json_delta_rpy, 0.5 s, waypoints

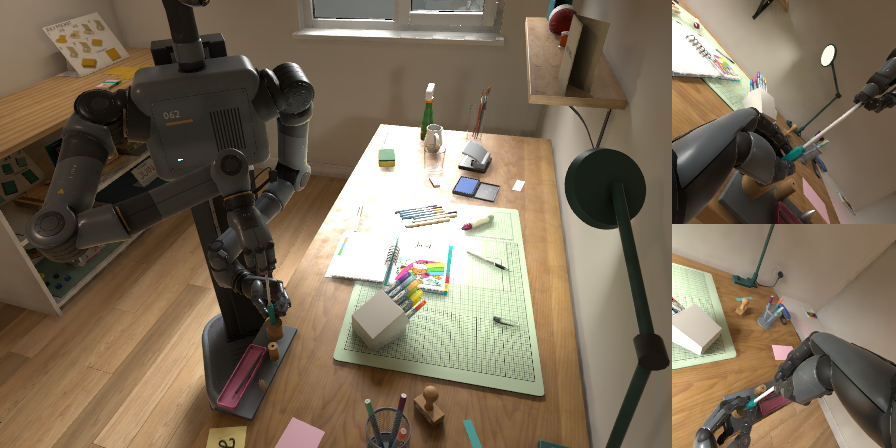R 418 58 233, 0 0 -100, 99 11 0, 0, tips 17 40 124, 24 54 124, 6 50 124, -13 40 63. L 410 53 85, 100 -10 0, -10 -100 -1, 7, tips 17 -34 123, 25 -58 124, 6 -58 124, -14 -43 56. Base. Camera 1155 15 863, -78 22 -59, 30 95 -5

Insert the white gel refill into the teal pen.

{"right": {"position": {"x": -0.8, "y": -2.6, "z": -12.6}, "rotation": {"roll": 0.0, "pitch": -0.1, "yaw": 0.1}, "thumb": {"thumb_x": 0.0, "thumb_y": 2.3, "thumb_z": -0.6}, "index": {"index_x": 0.0, "index_y": -1.3, "index_z": -0.6}, "middle": {"middle_x": 0.0, "middle_y": -1.5, "middle_z": -0.5}, "ring": {"ring_x": 0.1, "ring_y": 0.0, "ring_z": 0.5}}, "left": {"position": {"x": -0.1, "y": -0.5, "z": 0.0}, "rotation": {"roll": -0.1, "pitch": 0.0, "yaw": 0.0}, "grip": 0.00, "thumb": {"thumb_x": 3.6, "thumb_y": -25.0, "thumb_z": -10.0}, "index": {"index_x": -1.0, "index_y": 9.7, "index_z": -3.9}, "middle": {"middle_x": 0.0, "middle_y": 16.5, "middle_z": -9.4}, "ring": {"ring_x": 0.1, "ring_y": 0.0, "ring_z": -0.1}}}
